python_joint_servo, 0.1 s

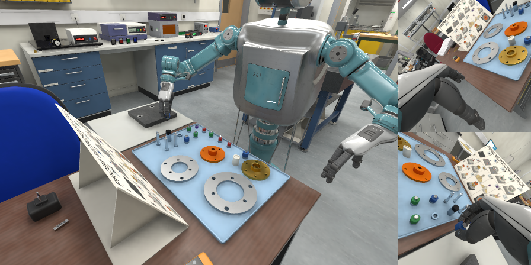R joints 36 47 -21 114 53 -75 5, 521 -265 99, 1 0 -100, 88 48 1, 16, tips 15 31 124, 24 62 125, 7 62 125. L joints 16 59 13 114 71 -80 -8, 470 400 153, 0 0 -100, -91 42 0, 96, tips 15 12 123, 21 -106 124, 4 -106 125. Torso joints 225. Base. Camera 1034 378 514, -64 -56 -53, -67 74 3
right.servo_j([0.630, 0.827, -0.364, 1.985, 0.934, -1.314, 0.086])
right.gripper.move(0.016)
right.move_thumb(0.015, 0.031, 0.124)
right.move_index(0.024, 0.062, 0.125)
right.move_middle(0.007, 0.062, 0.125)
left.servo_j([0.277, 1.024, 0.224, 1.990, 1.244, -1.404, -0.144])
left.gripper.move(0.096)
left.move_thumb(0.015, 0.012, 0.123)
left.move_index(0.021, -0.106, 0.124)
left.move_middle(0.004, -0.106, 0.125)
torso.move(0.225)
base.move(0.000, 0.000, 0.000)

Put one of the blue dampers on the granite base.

right.servo_j([0.601, 0.871, -0.313, 1.959, 0.943, -1.296, 0.105])
right.gripper.move(0.001)
right.move_thumb(0.017, 0.049, 0.118)
right.move_index(0.022, 0.052, 0.122)
right.move_middle(0.006, 0.054, 0.122)
